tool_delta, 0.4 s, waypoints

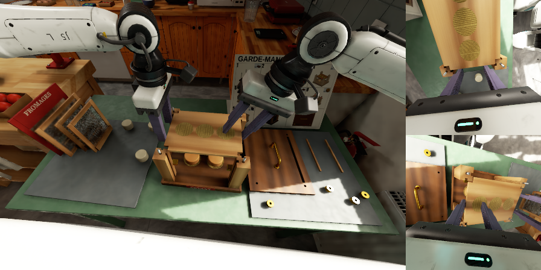R 94 338 272, -34 94 5, -93 -35 11, 49. L -113 351 294, -3 100 0, -11 0 -99, 61. Base. Head 6 53. Camera 544, 0 80 61, 100 0 0

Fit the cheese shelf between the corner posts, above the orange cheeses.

R503509503496501499498 L505501500500502499499 E500500
